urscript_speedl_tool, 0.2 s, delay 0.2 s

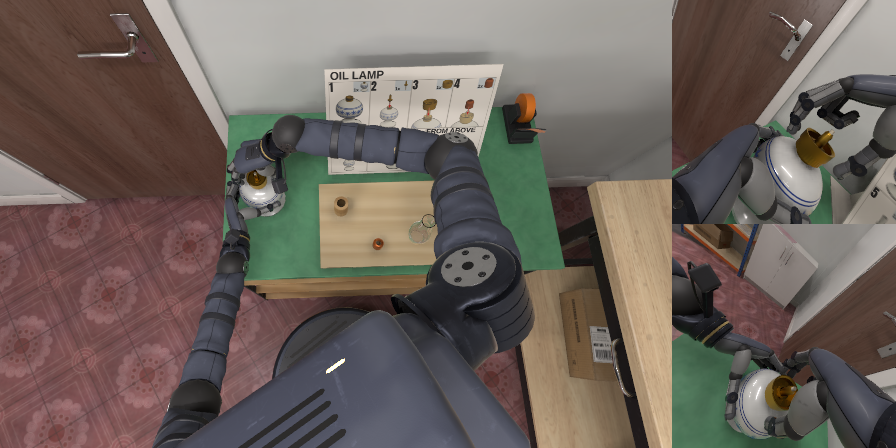R -192 882 383, 1 100 1, -100 1 3, 64, tips 15 7 124, 24 86 125, 6 86 125, -10 40 66, -22 39 59. L -199 945 382, 62 26 74, 76 0 -65, 96, tips 16 17 119, 22 -106 124, 4 -107 124, -12 -106 122, -28 -104 103. Base. Camera 1753, 0 96 29, 100 0 0

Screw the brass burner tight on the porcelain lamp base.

speedl(in_tool([-0.003, 0.001, -0.001, 0.00, 0.00, -1.75]), a=5) # right
rq_move(85) # right
set_thumb([0.000, 0.000, 0.000]) # right
set_index([0.000, 0.000, 0.000]) # right
set_middle([0.000, 0.000, 0.000]) # right
set_ring([0.000, 0.000, 0.000]) # right
set_little([0.000, 0.000, 0.000]) # right
speedl(in_tool([0.000, 0.000, 0.000, 0.00, 0.00, 0.00]), a=5) # left
rq_move(6) # left
set_thumb([0.000, 0.000, 0.000]) # left
set_index([0.000, 0.000, 0.000]) # left
set_middle([0.000, 0.000, 0.000]) # left
set_ring([0.000, 0.000, 0.000]) # left
set_little([0.000, 0.000, 0.000]) # left
set_base([0.000, 0.000, 0.00])
